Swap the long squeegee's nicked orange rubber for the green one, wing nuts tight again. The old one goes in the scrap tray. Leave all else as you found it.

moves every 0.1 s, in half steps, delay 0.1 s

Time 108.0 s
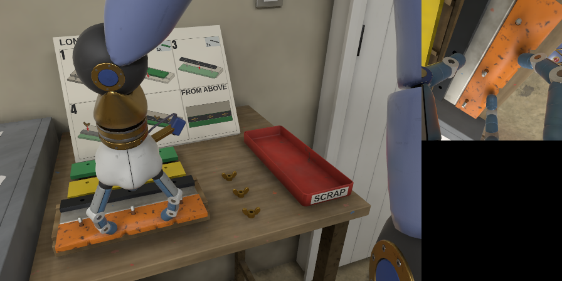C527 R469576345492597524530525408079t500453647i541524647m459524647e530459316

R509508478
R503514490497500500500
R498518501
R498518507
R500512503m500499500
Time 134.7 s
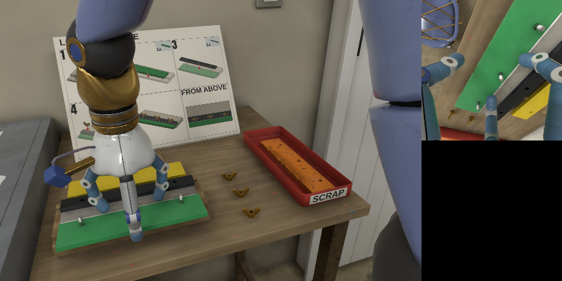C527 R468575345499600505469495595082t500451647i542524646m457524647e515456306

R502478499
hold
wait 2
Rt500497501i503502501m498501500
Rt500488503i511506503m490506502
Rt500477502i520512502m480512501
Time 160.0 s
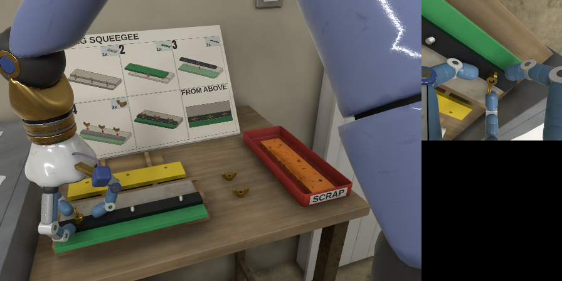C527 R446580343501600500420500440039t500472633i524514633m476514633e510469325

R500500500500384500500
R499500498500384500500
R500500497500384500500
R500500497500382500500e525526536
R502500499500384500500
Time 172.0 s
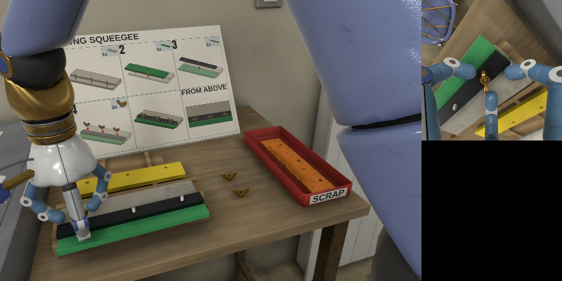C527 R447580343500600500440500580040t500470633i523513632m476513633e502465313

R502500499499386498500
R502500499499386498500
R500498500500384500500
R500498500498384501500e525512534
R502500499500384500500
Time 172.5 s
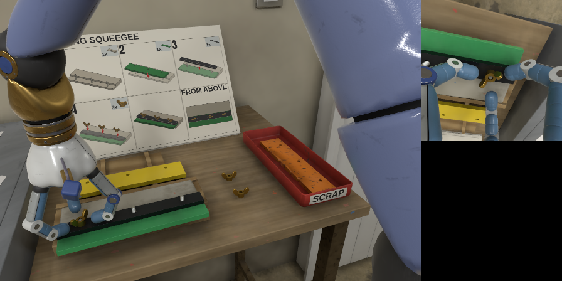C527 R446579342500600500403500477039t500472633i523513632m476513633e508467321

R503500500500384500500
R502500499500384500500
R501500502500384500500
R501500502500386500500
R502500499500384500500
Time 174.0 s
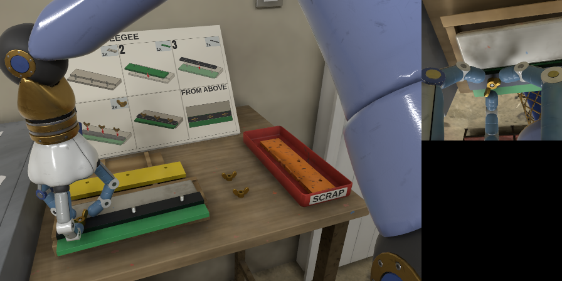C527 R448579342500600500595500468026t500483633i516509633m477513633e521481341

Rt500496498i497498496m506497497
Rt500498497i493496495m509495496
Rt500503497i491495494m509495496
Rt500505498i490495495m507495497
Ri491495495m506496498
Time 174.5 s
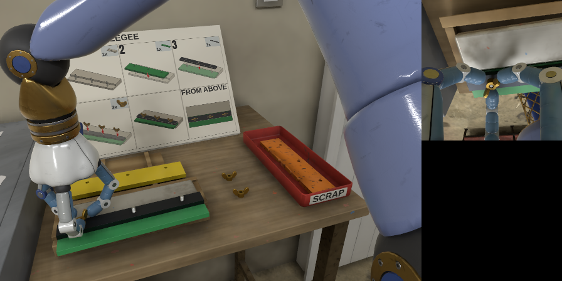C527 R448580342500600500595500468020t500483630i515508632m483511630e521481341

hold
hold
hold
R500500500
hold
hold
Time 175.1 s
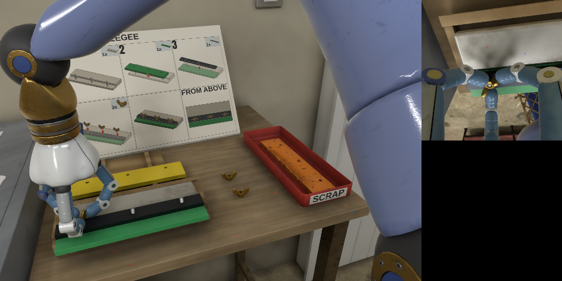C527 R448580342500600500595500468015t500487629i514506632m484508630e521481341

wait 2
Rt500499500i493498495m504499498
R496498501t500494502i499501498m500501500
R494498499t500489503i506506500m495504502
Rt500488503i509507501m493505503
Rt500491502i509507501m492504503
Rm495503502
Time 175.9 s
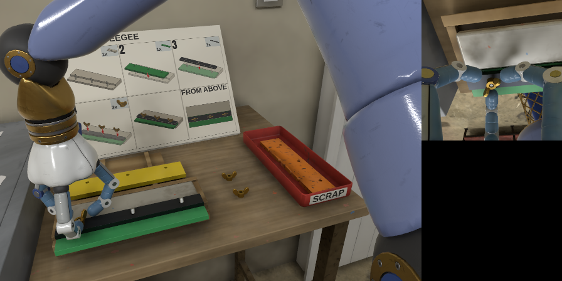C527 R448579342500600500595500468034t500475632i521512633m478513633e520481341

Ri503502500m498501500
hold
Ri500499500
hold
R502500499
R504500495
R504500492
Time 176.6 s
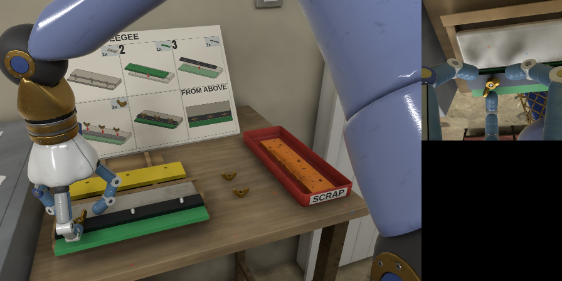C527 R448579342500600500595500468039t500473633i524514633m476514633e520481340

R504500492500506500500
R502500493500512500500t500505500i495498500m504498500
R502498496500516500500t500511500i490495500m509495500
R502498499500516500500t500512500i489494500m510494500
Rt500510500i490494500m511494500
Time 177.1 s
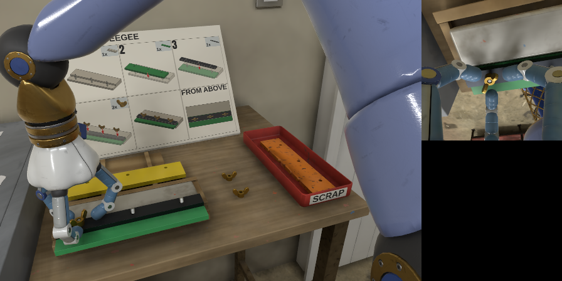C527 R449579340500600500591500459023t500482633i517510633m483510633e520479339

Rt500507500i495497500m505497500
Rt500495500i496498500m505497500
Rt500498498i498499498m501499498
Rt500501496i495497495m505497495
R499500498500520500500t500507495i492495492m507496493
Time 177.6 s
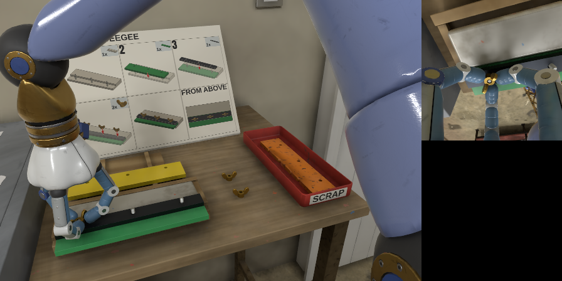C527 R449579340500600500591500458013t500482632i511507633m489506632e520479339

R499500498500564500500t500507496i492495493m508496494
R499498498500598500500t500505498i494496496m506496496
R499498498500612500500t500505497i493496495m506494495
R499498498500614500500t500506496i491496494m507493494
R497500500500614500500t500507496
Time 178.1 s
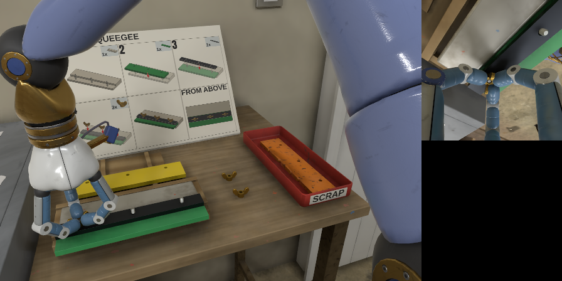C527 R448580340500600500532500405009t500485631i509505630m491507630e516473332

R497500500500612500500
R498500501500614500500e481484474
R498500501500612500500i491496494m507492493
R500500503500612500500
R498500501500614500500
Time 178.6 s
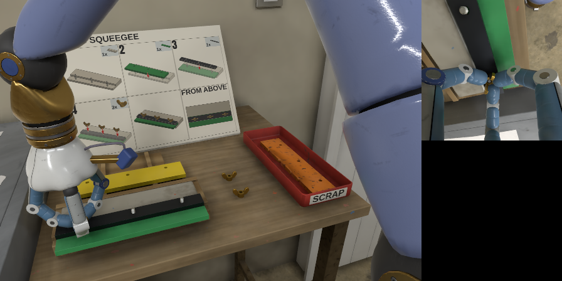C527 R447580340500600500445500417009t500485631i509505630m491507630e512469326

R500500503500614500500
R500500503499614498500
R501500504500612500500
R502500503500612500500
R502500503500612500500
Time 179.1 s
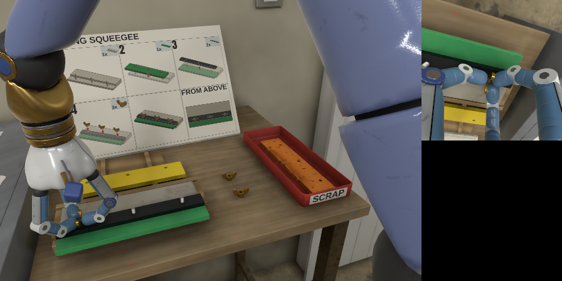C527 R447580341500600500400500505008t500485631i509505630m491507630e506466318

R501500502500612500500
R503500500500614500500i491497494
R503500500500612500500
R504500499500614500500
R504500499500614500500
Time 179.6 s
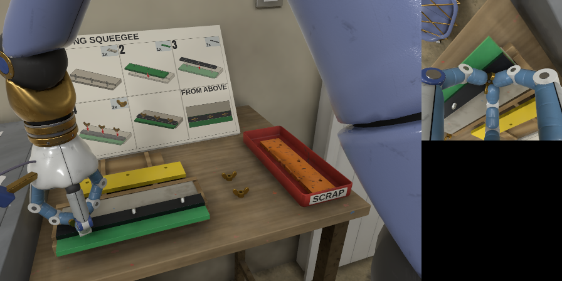C527 R448580341500600499461501592008t500485631i509505630m491507630e501464310

R503500500500614500500e488496481
R503500500500612500500i490498494m506490493
R502500499502614499500
R502500499502614499500
R500500497500612500500
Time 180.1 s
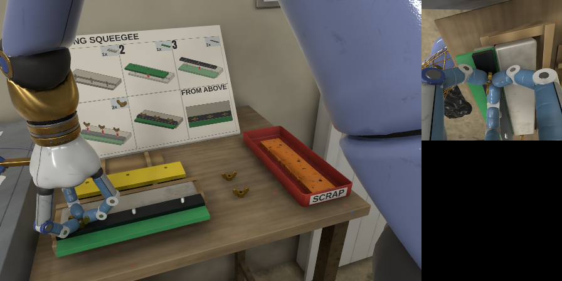C527 R449580341500600499558500581008t500485631i509505630m492508630e497463305

R500500497500614500500
R500500497502614499500t500507495i491499495m504487493
R502500499502614499500
R500500497502614499500
R499500498500594500500m501485493
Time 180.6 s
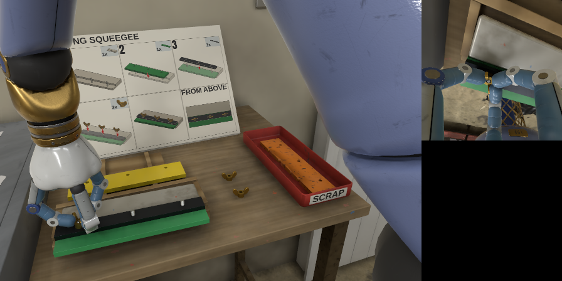C527 R449579340499600500600501493008t500484631i508505630m495509629e493463298

R500500503500458500500
hold
Rt500512494i490499496m502484494
hold
hold
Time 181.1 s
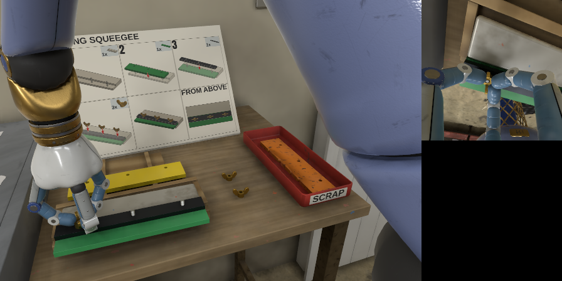C527 R449579341499600500599501511007t500484632i506505631m492508630e493463299

R500500500t500511493i493497495m505484492
hold
R500502500
hold
R500500500
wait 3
R499502498500482500500t500508494i495498496m504489494
R499502498500466500500t500502499i499499499m501496499
R499504498500472500500t500499500i501500500m500501500
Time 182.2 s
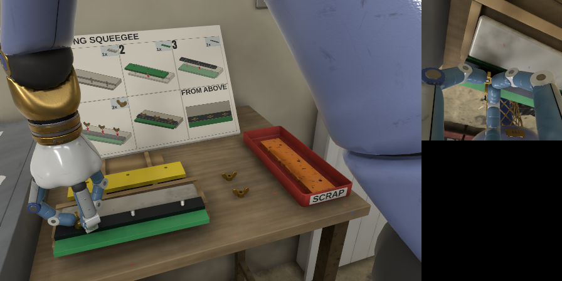C527 R449579341499600500598501519007t500484632i505506631m492508631e494463299

Rt500498500i502500500m499501500
R500502497t500497500i502501500m498501500
R500498497500498500500t500497500i502501500m497501500
R500492500500496500500t500494500i508504500m493503500
R502486503500492500500t500490500i515507501m488505501
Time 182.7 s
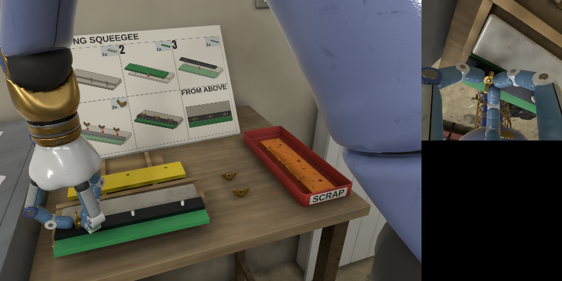C527 R449579340499600500596501529013t500481632i508507631m490509631e494463300

R517476510500476500500i514507501m488505501
R535470516500456500500t500496500i510505501
R563476530500442500500i505502501m495501501
R586488545500436500500
R604496555500436500500
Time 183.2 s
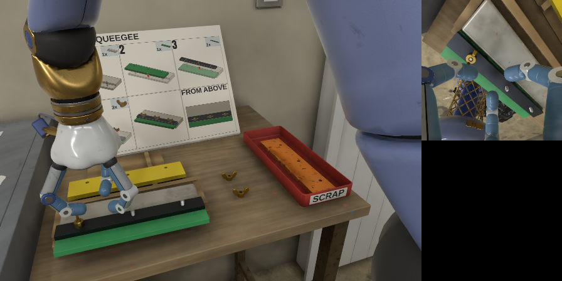C527 R458574345499600500581501559038t500472632i523514632m477514632e501459301

R610500557499436498500
R611500554500436497500
R608500554502436499500
R609500556500436500500
R609502556500436500500
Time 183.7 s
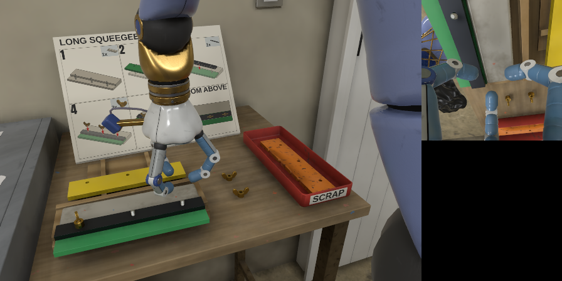C527 R487573360499600500535501594038t500473632i523514633m477513632e514457306

R605504554500438500500
R596510548502444499500
R572530536500456497500
R545550524500470497500
R522552513502482499500
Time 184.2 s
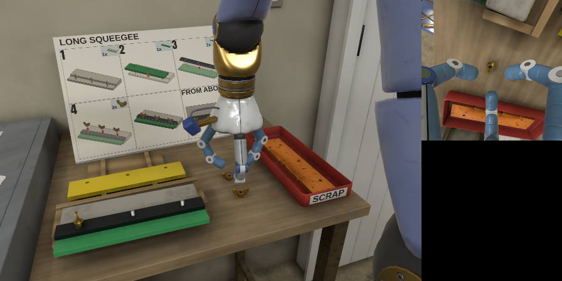C527 R511580372500600499486501599038t500473632i523514633m477513632e525460317

R511540504502490499500
R504522499
R500508500500500500500
hold
hold
R501512502500502500500
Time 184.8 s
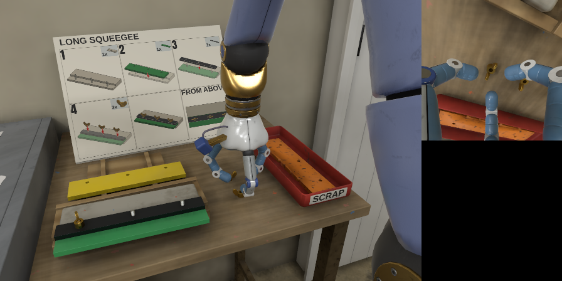C527 R512585373500600499482501598038t500473632i523514633m477513632e525462320

R501522502502504499500
R501530502
R499528498t500503500i498498500m502499500
R499522498t500509500i493496500m507496500
R500514500t500512500i490494500m510494500
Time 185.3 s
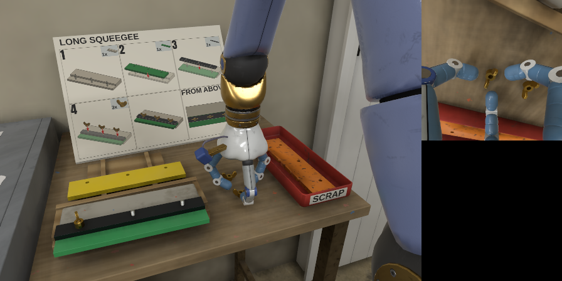C527 R512591373500600500484500599038t500473632i523513633m477513632e524465324

Rt500511500i489494500m510494500
Rt500508500i495497500m506497500
Rt500501500i495497500m504498500
Rt500498499i498498498m502499498
Rt500501497i493496495m506496495
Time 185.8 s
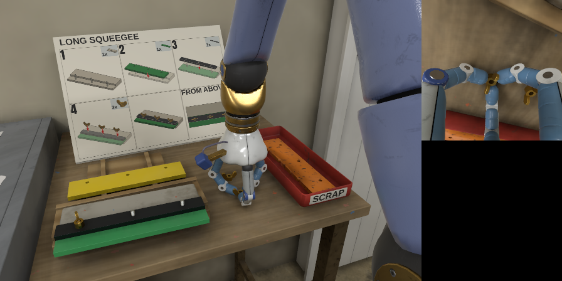C527 R512592373500600500483500599014t500485633i512507633m487508633e523465325

Rt500506495i490494492m510494492
Rt500507495i490494493m510494493
Rt500508495i491494494m509494494
Rt500508496
R500494500
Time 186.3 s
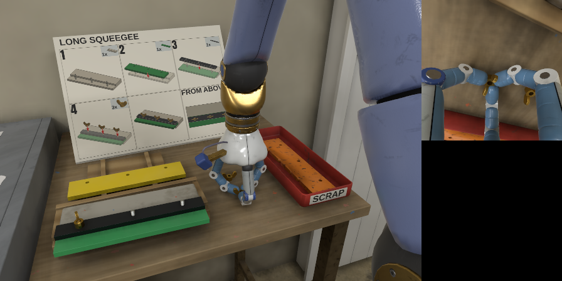C527 R512592373500600500483500599009t500485631i509506631m491506630e523465325

R500486500
R498464501
R494444499500494500500
R486426491498482501500
R474420482498466501500
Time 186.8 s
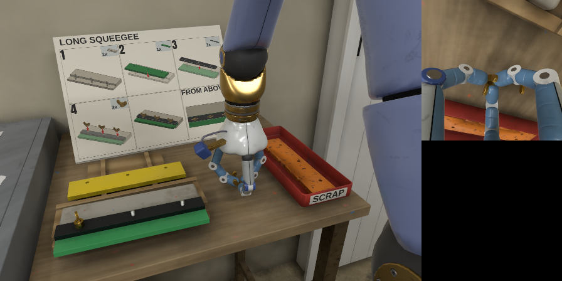C527 R512584373500600500480500598009t500485631i509506631m491506630e525460318

R465442476500438500500
R457470472500412500500i492493494m508493494
R454490472499396498500
R451496472499390498500
R450498470498386501500
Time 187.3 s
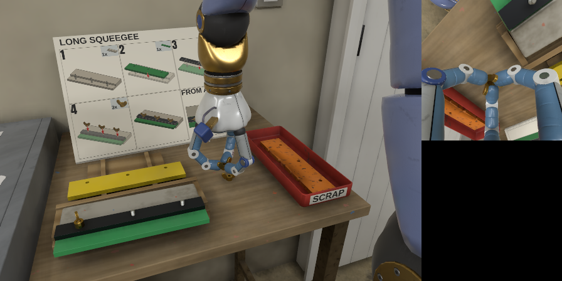C527 R502573367500600500429500570008t500485631i509505631m491506631e526457311

R451500472498388501500
R452500473498388501500m508492492
R450500473500388500500
R450500473501390502500
R448502471500388503500e505506514
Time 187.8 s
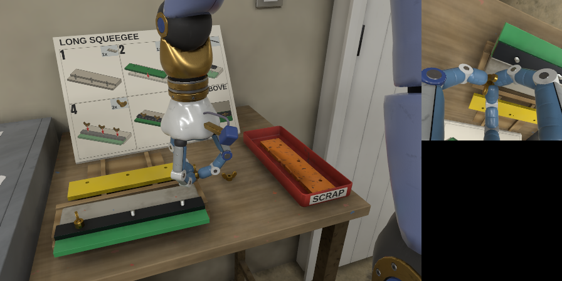C527 R489573360501600500403500475008t500485631i509505631m491505631e526457311

R450502473498388501500e504508519
R450502473500388500500e502510519
R450502470500386500500
R452500469501388502500
R454502472500398503500i493493494
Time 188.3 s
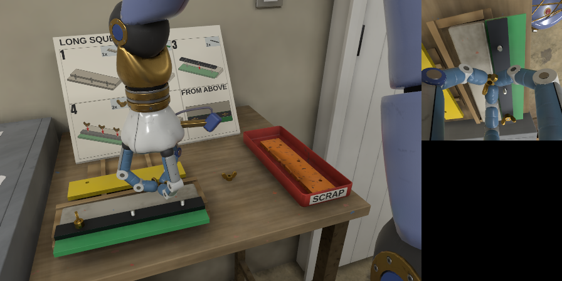C527 R474574351500600500481500402008t500485631i509505631m491505631e526459316

R459504476500414500500
R472506483500442500500
R484506492500470503500
R495504496500490503500
R499502498500498500500
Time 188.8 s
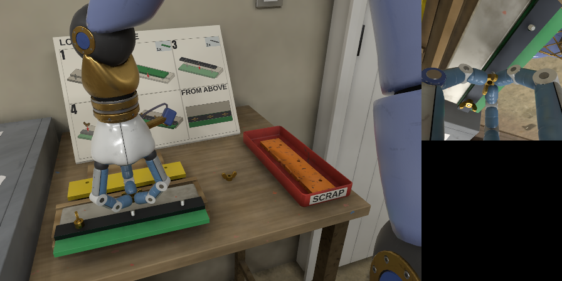C527 R467575347500600500535500407008t500485632i510505631m491505630e525462320

hold
R500498500500500500500
Ri494492495m508492493
R500500500
R500504497
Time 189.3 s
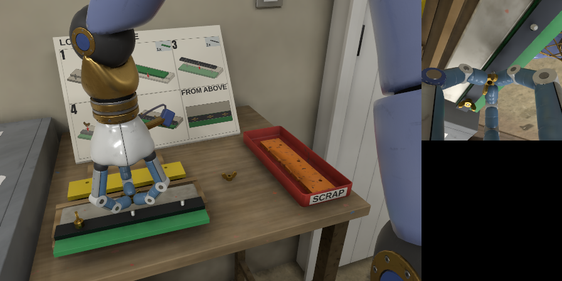C527 R467575346500600500537500407008t500485632i510505631m491505630e525462320

R501508494
R501508492
R502508493
R502510496
R502512499
